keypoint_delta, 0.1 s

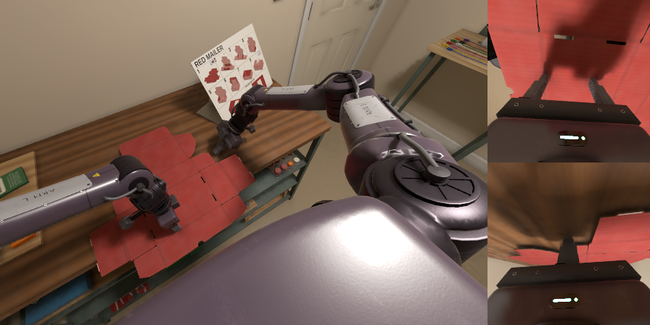R -109 637 488, -58 78 -23, 49 11 -86, 0. L -241 645 216, -4 100 6, -57 -7 82, 82. Base. Head -34 56. Camera 1520, 0 83 56, 100 0 0

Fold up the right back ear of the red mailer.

R499502500 L507505491491490512484505521 B500500500
